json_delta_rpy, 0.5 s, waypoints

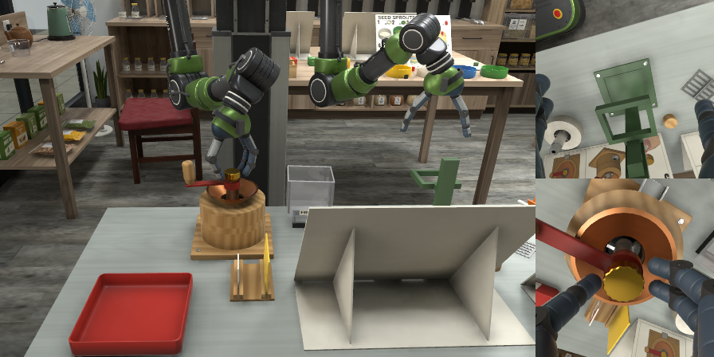R 458 -56 920, 0 0 -100, -53 85 0, 42, tips 0 -30 146, 12 29 147, -12 29 147. L 365 448 990, 0 0 -100, 36 93 0, 126, tips 0 75 145, 12 -74 147, -12 -74 147. Base. Camera 1419 -36 1356, -90 6 -43, 6 100 1

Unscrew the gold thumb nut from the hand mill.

{"right": {"position": {"x": 0.7, "y": -0.2, "z": -0.2}, "rotation": {"roll": -0.3, "pitch": 0.4, "yaw": -0.1}, "grip": 0.24, "thumb": {"thumb_x": 0.0, "thumb_y": 6.0, "thumb_z": 0.0}, "index": {"index_x": 0.0, "index_y": -5.0, "index_z": 0.0}, "middle": {"middle_x": 0.0, "middle_y": -5.0, "middle_z": 0.0}}, "left": {"position": {"x": 0.1, "y": 0.1, "z": -0.1}}}
